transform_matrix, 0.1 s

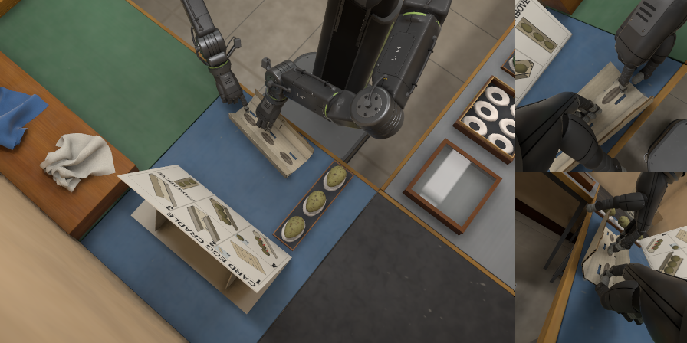R 396 -100 8, 1 3 -100, 35 94 3, 0, tips 28 66 79, 24 92 102, 5 34 54, -8 32 49, -18 31 46. L 369 22 51, -42 7 -91, -89 14 42, 80, tips 12 7 104, 18 -86 105, 3 -85 105, -11 -86 102, -23 -85 87. Base. Camera 890 391 1419, -24 -20 -95, -64 77 1
right matrix: -0.936 0.353 0.005 0.396 0.353 0.935 0.028 -0.100 0.005 0.028 -1.000 0.008; gripper: 0.000; thumb: 0.028 0.066 0.079; index: 0.024 0.092 0.102; middle: 0.005 0.034 0.054; ring: -0.008 0.032 0.049; little: -0.018 0.031 0.046
left matrix: -0.153 -0.895 -0.419 0.369 -0.988 0.138 0.066 0.022 -0.002 0.425 -0.905 0.051; gripper: 0.080; thumb: 0.012 0.007 0.104; index: 0.018 -0.086 0.105; middle: 0.003 -0.085 0.105; ring: -0.011 -0.086 0.102; little: -0.023 -0.085 0.087
base: 0.000 0.000 0.000

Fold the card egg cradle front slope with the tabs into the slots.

right matrix: -0.936 0.353 -0.001 0.395 0.353 0.936 0.004 -0.103 0.003 0.003 -1.000 0.004; index: 0.022 0.079 0.105; middle: 0.005 0.033 0.054; little: -0.018 0.032 0.045
left matrix: -0.152 -0.935 -0.321 0.370 -0.988 0.142 0.054 0.021 -0.005 0.325 -0.946 0.063; thumb: 0.013 0.007 0.104; index: 0.018 -0.085 0.106
